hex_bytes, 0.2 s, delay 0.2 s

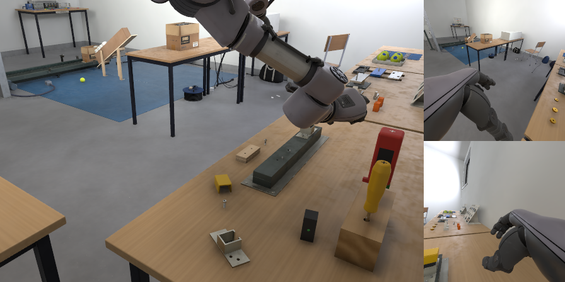R 343 298 808, 32 68 66, 85 -52 12, 50, tips 15 14 124, 23 79 126, 5 79 125, -11 41 66, -27 37 60. L 224 188 1351, 57 79 23, 42 -4 -91, 96, tips 15 12 123, 26 -105 124, 5 -106 125, -16 -106 122, -40 -102 103. Base. Camera 475, 1 43 90, 100 -2 0

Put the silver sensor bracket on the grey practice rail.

82D6206A099787A58679D800800800800800800800800800800800800800800800800800800800800800000800800800800800800800800800800800800800800800800800800
